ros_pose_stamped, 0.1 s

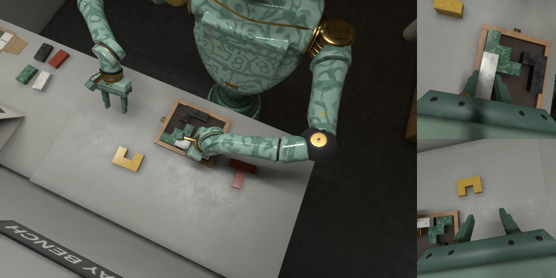R 441 -339 1017, 49 5 -87, 10 -100 0, 55. L 444 -54 925, 0 -45 -89, -100 1 0, 34. Base. Camera 649 105 1823, -28 -11 -96, -40 92 1
right_pose: {position: {x: 0.4413, y: -0.3387, z: 1.0171}, orientation: {x: -0.967, y: -0.047, z: -0.252, w: 0.012}}
right_gripper: {position: 0.0555}
left_pose: {position: {x: 0.4440, y: -0.0539, z: 0.9254}, orientation: {x: 0.685, y: -0.690, z: 0.163, w: 0.164}}
left_gripper: {position: 0.0344}
base: {forward: 0.0000, left: 0.0000, turn_left: 0.000}

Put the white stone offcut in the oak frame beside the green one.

right_pose: {position: {x: 0.4410, y: -0.3388, z: 1.0172}, orientation: {x: -0.967, y: -0.047, z: -0.252, w: 0.012}}
left_pose: {position: {x: 0.4435, y: -0.0539, z: 0.9208}, orientation: {x: 0.686, y: -0.691, z: 0.162, w: 0.163}}
left_gripper: {position: 0.0245}
base: {forward: 0.0000, left: -0.0001, turn_left: 0.000}
